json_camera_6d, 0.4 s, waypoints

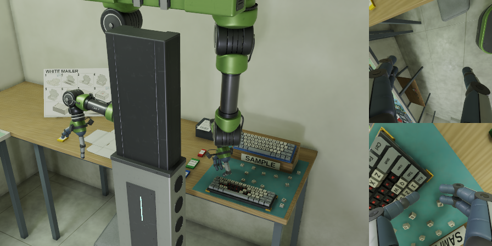R 176 236 1911, -3 85 52, -37 -49 79, 34, tips 0 -28 130, 12 23 131, -12 23 131. L -514 103 1865, -33 76 56, 67 60 -43, 126, tips 0 75 145, 12 -74 147, -12 -74 147. Base. Camera 1933, 0 -89 -47
{"right": {"position": [0.176, 0.236, 1.911], "rotation": [-0.930, 0.166, -0.329, -0.367, -0.493, 0.789], "gripper": 0.034, "thumb": [0.000, -0.028, 0.130], "index": [0.012, 0.023, 0.131], "middle": [-0.012, 0.023, 0.131]}, "left": {"position": [-0.514, 0.103, 1.865], "rotation": [0.667, -0.228, 0.709, 0.668, 0.604, -0.435], "gripper": 0.126, "thumb": [0.000, 0.075, 0.145], "index": [0.012, -0.074, 0.147], "middle": [-0.012, -0.074, 0.147]}, "base": [0.000, 0.000, 0.000]}

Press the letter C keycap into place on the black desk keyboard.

{"right": {"position": [0.195, 0.190, 1.990], "rotation": [-0.856, 0.238, -0.459, -0.518, -0.395, 0.759], "gripper": 0.034, "thumb": [0.000, -0.026, 0.129], "index": [0.012, 0.025, 0.131], "middle": [-0.012, 0.025, 0.131]}, "left": {"position": [-0.513, 0.103, 1.866], "rotation": [0.676, -0.225, 0.702, 0.662, 0.605, -0.443], "gripper": 0.126, "thumb": [0.000, 0.075, 0.145], "index": [0.012, -0.074, 0.147], "middle": [-0.012, -0.074, 0.147]}, "base": [0.000, 0.000, 0.000]}
